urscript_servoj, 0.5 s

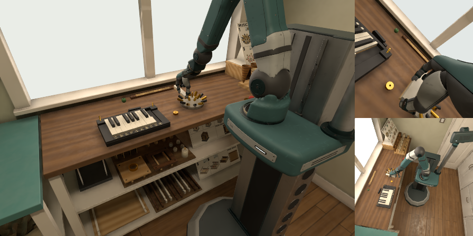R joints 82 16 139 -11 -1, 135 -415 133, -1 1 -100, 16 -99 -2, 31, tips 15 15 124, 16 77 125, 6 45 63. Torso joints 648. Base. Camera 558 406 574, -36 -76 -54, -90 43 0
servoj([1.4252, 0.2717, 2.4317, -0.1921, -0.0133])
rq_move(172)
set_thumb([0.015, 0.015, 0.124])
set_index([0.016, 0.077, 0.125])
set_middle([0.006, 0.045, 0.063])
set_torso([0.648])
set_base([0.000, 0.000, 0.0000])

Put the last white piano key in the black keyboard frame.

servoj([1.4263, 0.2695, 2.4320, -0.1910, -0.0143])
rq_move(213)
set_thumb([0.016, 0.028, 0.122])
set_index([0.017, 0.066, 0.123])
set_middle([0.006, 0.044, 0.063])
set_base([0.018, 0.001, 0.0754])
